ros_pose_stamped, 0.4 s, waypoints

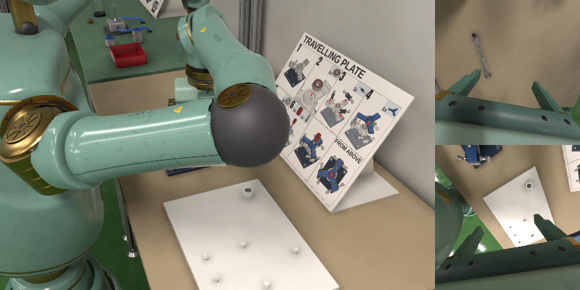R 360 -163 199, 0 0 -100, 95 -31 0, 108. L 553 361 140, 0 0 -100, -95 32 0, 110. Base. Camera 107 -796 640, 33 76 -56, 92 -40 0
right_pose: {position: {x: 0.3601, y: -0.1635, z: 0.1990}, orientation: {x: 0.810, y: 0.587, z: 0.000, w: 0.000}}
right_gripper: {position: 0.1082}
left_pose: {position: {x: 0.5533, y: 0.3613, z: 0.1401}, orientation: {x: -0.585, y: 0.811, z: 0.000, w: 0.000}}
left_gripper: {position: 0.1100}
base: {forward: 0.0000, left: 0.0000, turn_left: 0.000}

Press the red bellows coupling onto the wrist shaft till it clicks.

finished: true
